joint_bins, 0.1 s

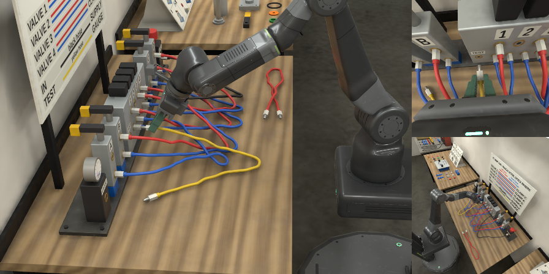R joints -20 33 82 -18 34 31, 680 112 105, 55 0 -84, 1 -100 0, 15. Torso joints 324. Base. Camera 302 1563 1025, 13 -83 -54, -99 -13 -5

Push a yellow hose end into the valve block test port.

129 132 125 129 127 126 0 128 128 128 128
